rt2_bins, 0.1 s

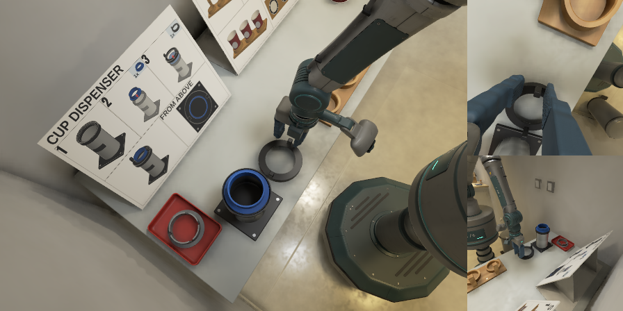R 447 248 42, 0 0 -100, -94 -34 0, 38. Base. Camera 278 534 755, 32 -17 -93, -63 -77 -7

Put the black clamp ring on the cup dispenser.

0 129 128 126 128 128 128 147 128 128 128
